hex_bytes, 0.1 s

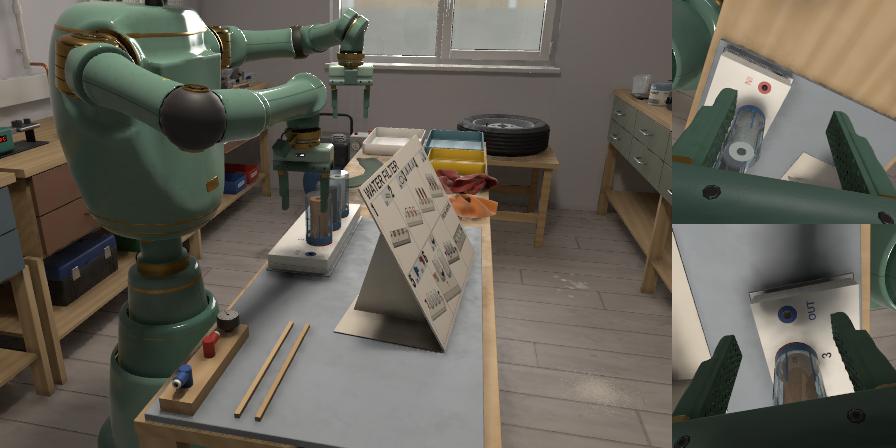R -62 366 1061, 0 100 0, -98 0 19, 67. L 37 258 1475, 0 100 0, 100 0 -1, 67. Base. Camera 539, 0 36 93, 100 0 0

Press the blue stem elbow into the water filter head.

7FB7FE8007FB8047F962F8058038028008008006307EA7A9801
